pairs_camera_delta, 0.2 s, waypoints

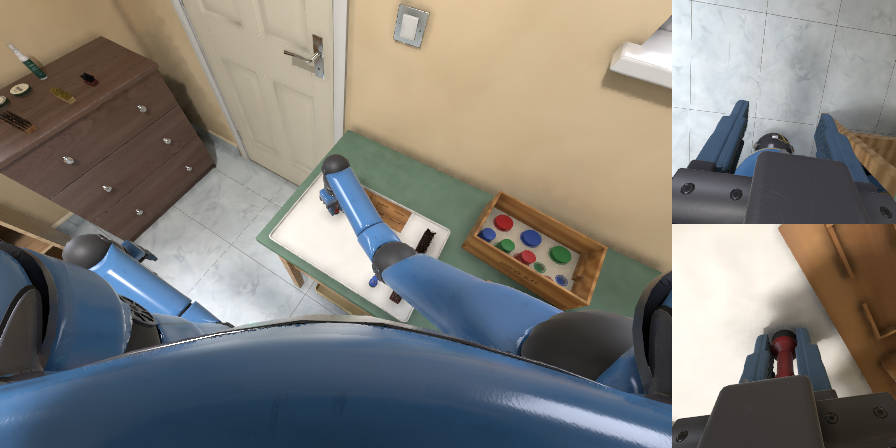R -2 -54 918, 0 46 89, 83 -50 26, 24. L -550 122 725, -25 29 93, 57 -73 38, 66. Base. Camera 817, 0 -46 -89

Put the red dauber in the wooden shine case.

R: position x=+11 y=-9 z=-19 rotation rx=+0.2 ry=+0.1 rz=+0.2 grip=-24 | L: position x=+0 y=+0 z=+0 | base forward=+0 left=+0 turn_left=+0.0
